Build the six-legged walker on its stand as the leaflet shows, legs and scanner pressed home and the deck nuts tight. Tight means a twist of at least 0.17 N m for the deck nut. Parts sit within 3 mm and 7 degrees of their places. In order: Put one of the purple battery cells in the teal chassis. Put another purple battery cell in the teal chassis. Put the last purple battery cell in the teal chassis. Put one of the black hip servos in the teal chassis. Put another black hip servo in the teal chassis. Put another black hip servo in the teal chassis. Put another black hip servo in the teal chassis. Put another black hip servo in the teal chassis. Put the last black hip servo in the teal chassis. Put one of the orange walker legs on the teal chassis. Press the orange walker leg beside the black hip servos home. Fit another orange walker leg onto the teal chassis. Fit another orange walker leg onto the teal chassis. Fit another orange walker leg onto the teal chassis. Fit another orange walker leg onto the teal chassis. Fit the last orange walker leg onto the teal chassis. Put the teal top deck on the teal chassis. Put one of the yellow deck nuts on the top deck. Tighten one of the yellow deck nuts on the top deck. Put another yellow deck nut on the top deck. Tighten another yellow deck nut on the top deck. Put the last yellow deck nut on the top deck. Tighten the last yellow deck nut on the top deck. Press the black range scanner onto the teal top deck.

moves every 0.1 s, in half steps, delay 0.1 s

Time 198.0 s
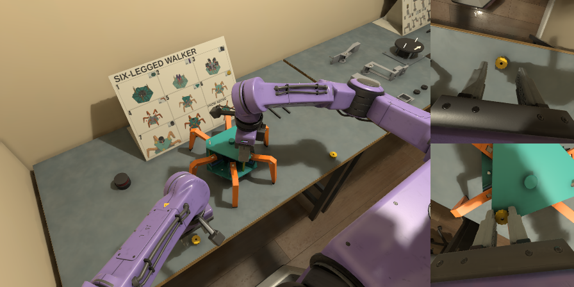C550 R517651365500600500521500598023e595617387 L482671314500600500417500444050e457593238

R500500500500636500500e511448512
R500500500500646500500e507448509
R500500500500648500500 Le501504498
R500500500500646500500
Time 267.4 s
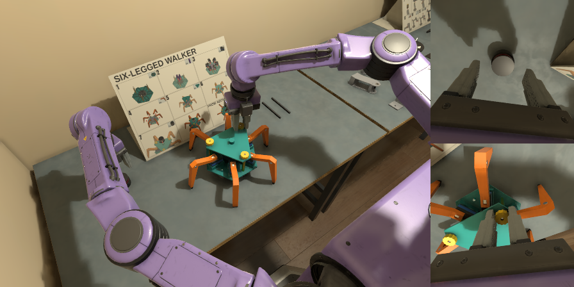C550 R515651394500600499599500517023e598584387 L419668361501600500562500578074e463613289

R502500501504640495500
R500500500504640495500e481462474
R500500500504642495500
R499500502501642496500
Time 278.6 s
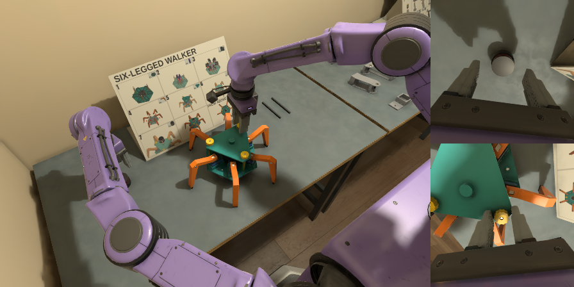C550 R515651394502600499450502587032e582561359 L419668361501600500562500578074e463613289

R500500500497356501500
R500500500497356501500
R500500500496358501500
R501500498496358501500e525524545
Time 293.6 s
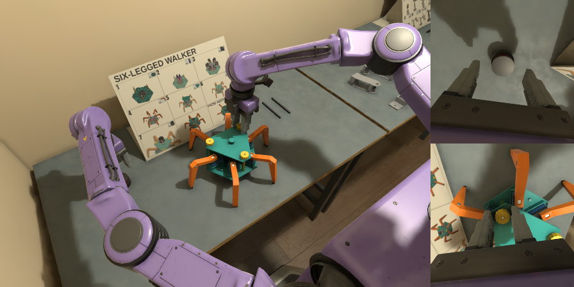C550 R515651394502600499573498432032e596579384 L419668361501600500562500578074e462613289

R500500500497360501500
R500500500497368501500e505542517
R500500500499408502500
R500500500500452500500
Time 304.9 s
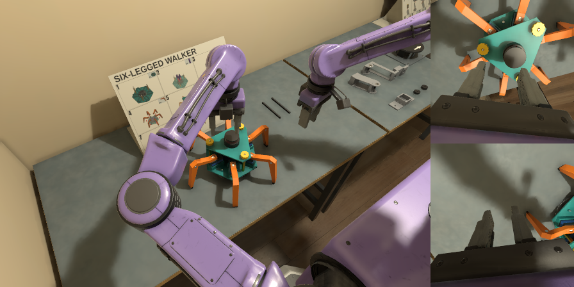C550 R567647394500600500424500435032e638552374 L500634374500600500600500505056e469599300

L377500416e445514398
L393510426e457520411
L413514440
L442510460
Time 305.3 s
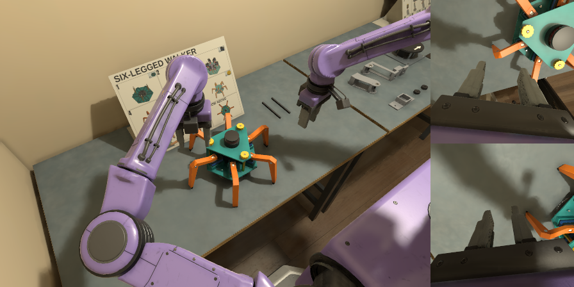C550 R567647394500600500424500435032e638552374 L480633360500600501600499505056e460600284

L469506479
hold
hold
L500500500
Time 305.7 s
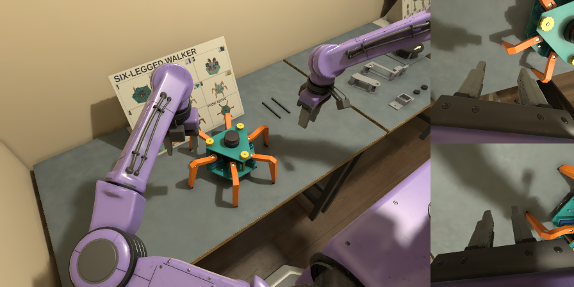C550 R567647394500600500424500435032e638552374 L475634356500600500600500505056e457601277

hold
hold
hold
hold
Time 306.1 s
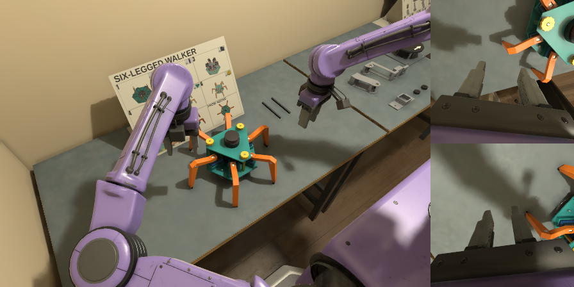C550 R567647394500600501424500435032e638552374 L475634356500600500600500505056e457601278

hold
hold
hold
hold
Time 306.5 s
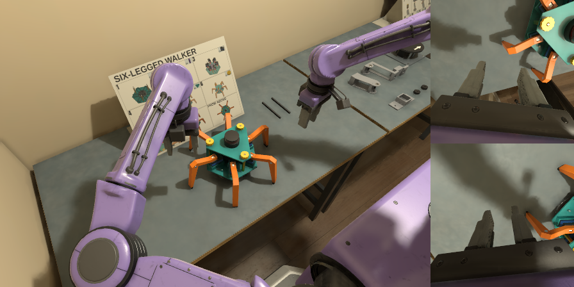C550 R567647394500600501424500435032e638552374 L475634356500600500600500505056e457601278

done
